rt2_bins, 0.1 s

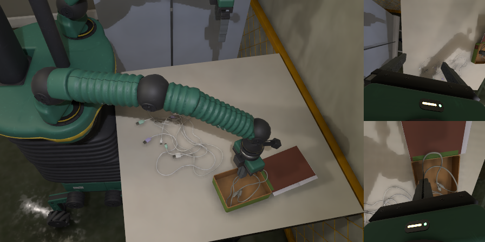R 642 -346 817, 0 0 -100, 37 -93 0, 2. L 585 82 1103, 0 0 -100, 0 -100 0, 110. Base. Camera 389 -831 1809, 5 59 -81, 100 -6 2

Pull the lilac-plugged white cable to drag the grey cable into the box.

0 127 128 124 128 128 123 255 128 128 128 128 128 128 0 128 128 128
